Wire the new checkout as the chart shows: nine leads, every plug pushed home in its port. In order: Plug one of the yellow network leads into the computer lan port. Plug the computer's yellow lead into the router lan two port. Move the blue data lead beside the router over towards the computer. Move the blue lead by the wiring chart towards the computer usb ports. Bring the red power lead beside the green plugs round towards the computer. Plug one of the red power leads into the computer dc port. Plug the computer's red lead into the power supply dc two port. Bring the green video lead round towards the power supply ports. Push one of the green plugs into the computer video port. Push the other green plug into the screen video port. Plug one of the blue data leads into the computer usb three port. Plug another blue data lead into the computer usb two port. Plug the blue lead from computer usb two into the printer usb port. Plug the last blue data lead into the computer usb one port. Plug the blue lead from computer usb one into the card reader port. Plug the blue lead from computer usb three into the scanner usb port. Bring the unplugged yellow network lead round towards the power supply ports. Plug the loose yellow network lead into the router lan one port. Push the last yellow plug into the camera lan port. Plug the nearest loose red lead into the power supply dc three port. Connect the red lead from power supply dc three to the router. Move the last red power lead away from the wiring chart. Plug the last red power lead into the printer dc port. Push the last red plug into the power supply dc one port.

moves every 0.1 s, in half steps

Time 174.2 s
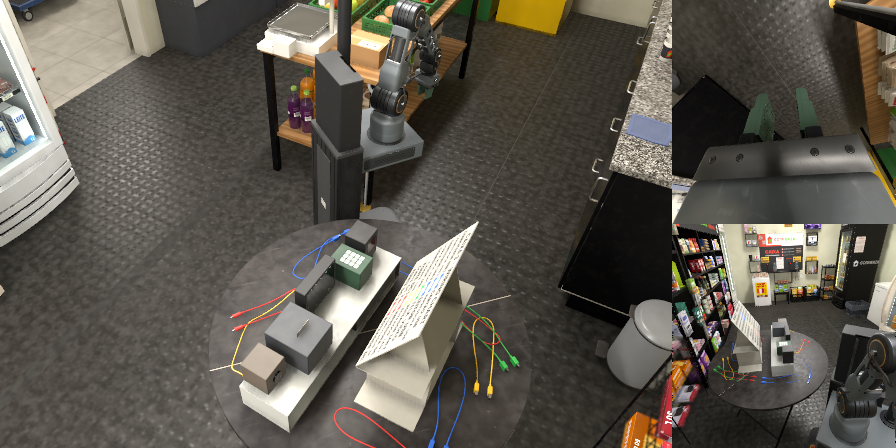C545 R599828781500600500436500577030e566715735

B515500473
B519500467
B522499462
B525499455
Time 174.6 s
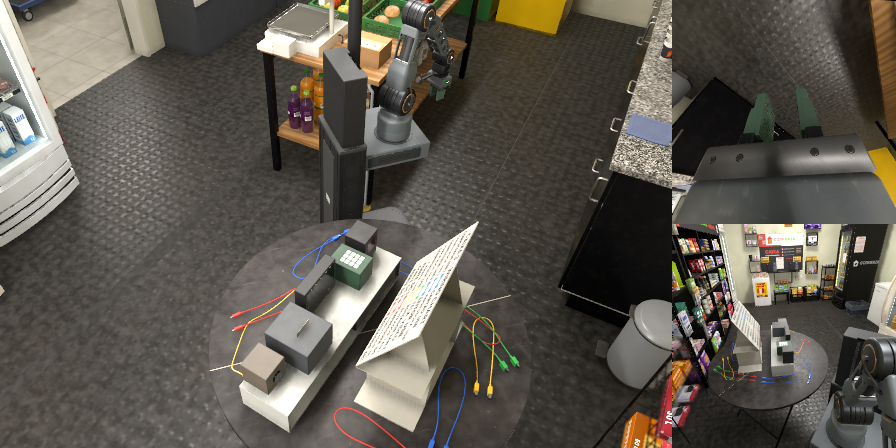C545 R613828778500600500444500583030e575715735

R502500498 B528499452
B531499447
B534498441
B536498437
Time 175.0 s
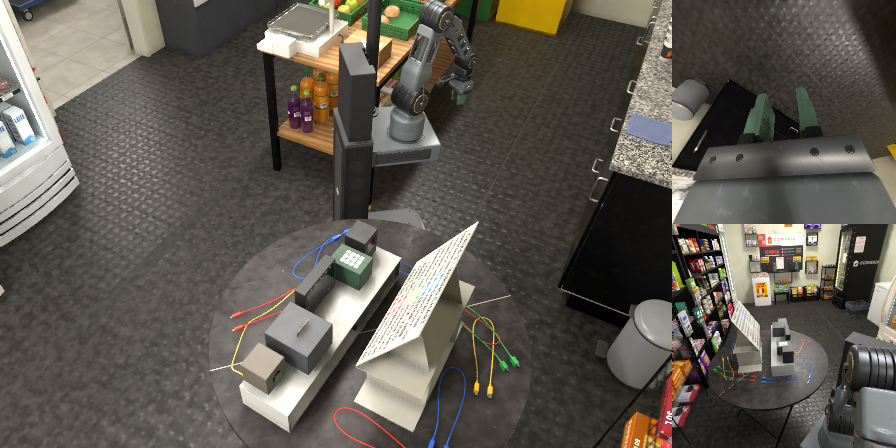C545 R636828769500600500458500591030e592715733

B538498434
B541497430
B543497426
B544497426
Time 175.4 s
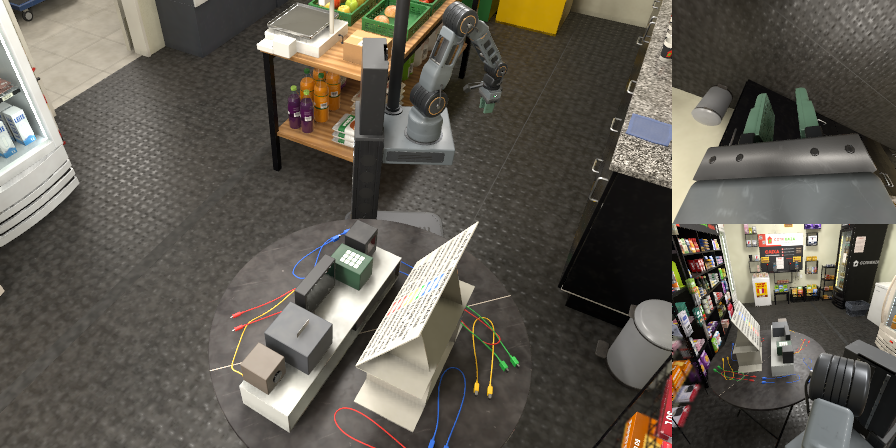C545 R664828753500600500479500598030e612715727

B545497423
B546496420
R500500498 B547496419
B548496419
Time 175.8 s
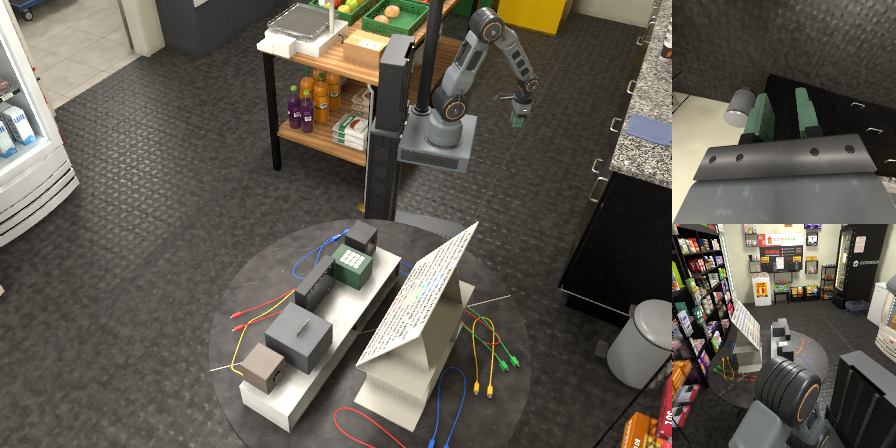C545 R690828727500600500504500600030e634715715

B547496420
B547496419
B548496419
B547496421
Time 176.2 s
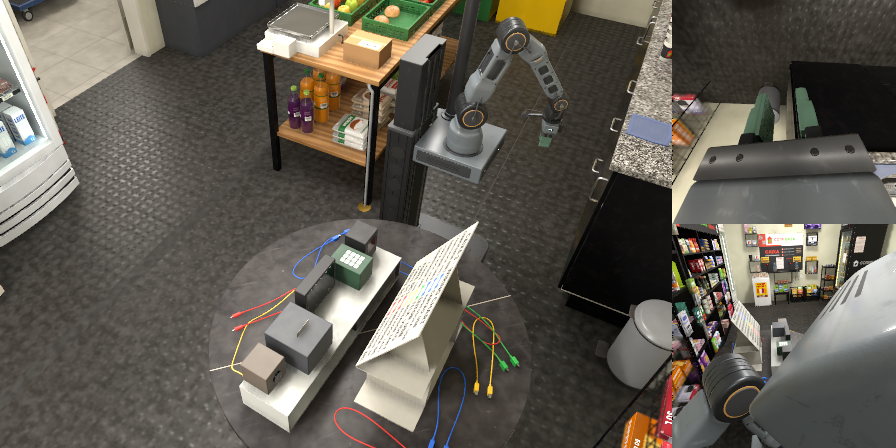C545 R710828694500600500529500596030e652715697

B546496422
B545496423
B543496427
B542497430
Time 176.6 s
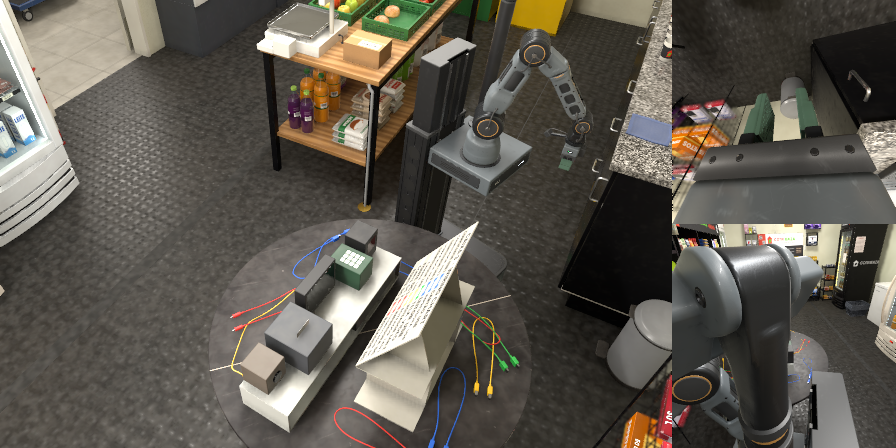C545 R720828659500600500552500585030e665715676

B539497434
B537497435
B535497439
B533497446
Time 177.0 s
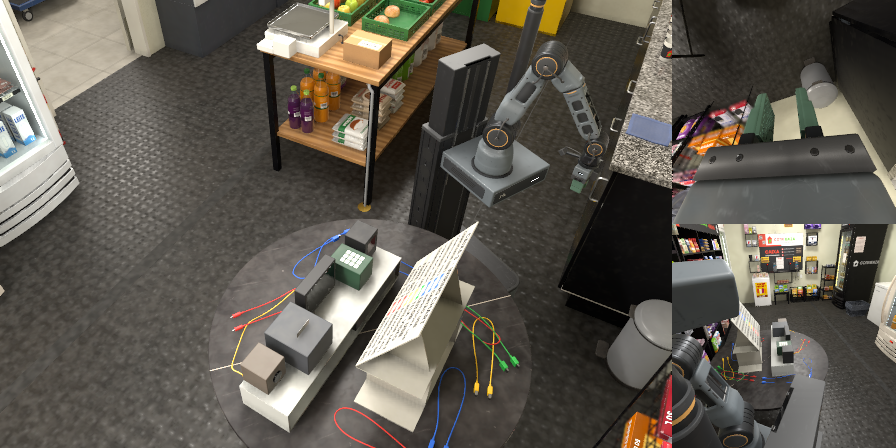C545 R722828628500600500568500573030e671715656

B530498450
B527498456
B524498460
B521498467
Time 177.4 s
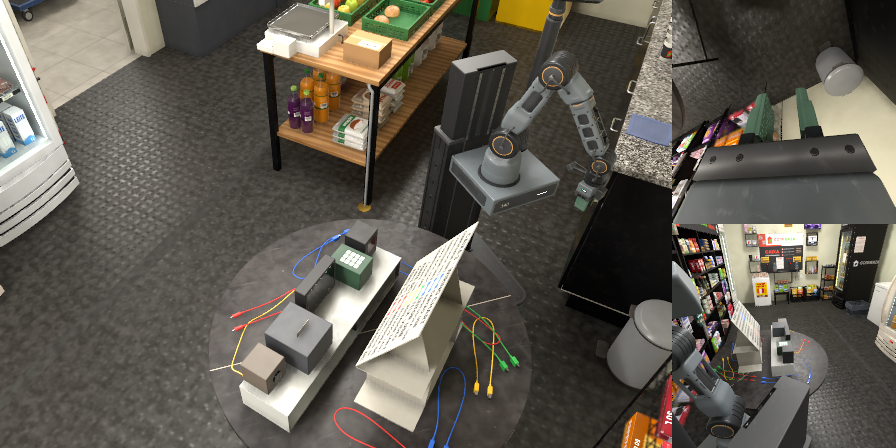C545 R719828606500600500579500562030e673715641

R500498502 B518499473
B514499479
R500500502 B510499483
R502500502 B506499488
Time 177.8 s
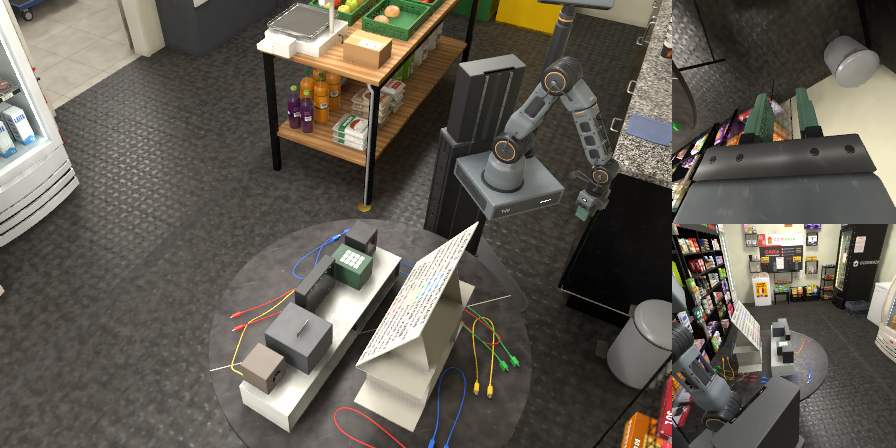C545 R717828595500600500583500556030e674715633

B503499493
B504499496
B511499498
B522499500
